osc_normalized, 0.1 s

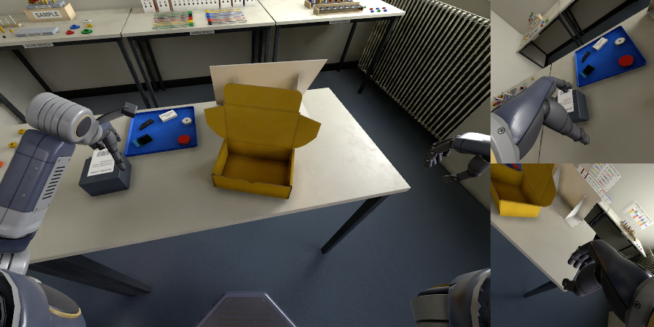R 404 -480 1053, 9 4 -100, 90 42 10, 32, tips 15 23 124, 21 70 125, 4 70 125, -12 71 122, -27 73 109. L 487 356 1026, 0 1 -100, -87 -50 -1, 96, tips 16 13 123, 24 -106 124, 6 -106 125, -10 -40 66, -21 -39 60. Base. Head 0 52. Camera 98 -4 1461, 62 0 -78, 0 -100 0

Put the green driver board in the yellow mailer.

[0.010, 0.004, -0.002, 0.000, 0.000, 0.000, 0.35, 0.000, 0.000, 0.000, 0.000, 0.000, 0.000, 0.000, 0.000, 0.000, 0.000, 0.000, 0.000, 0.000, 0.000, 0.000, 0.010, 0.004, -0.006, 0.000, 0.000, 0.000, -1.00, 0.000, 0.000, 0.000, 0.000, 0.000, 0.000, 0.000, 0.000, 0.000, 0.000, 0.000, 0.000, 0.000, 0.000, 0.000, 0.121, 0.049, 0.002, 0.000, 0.000]
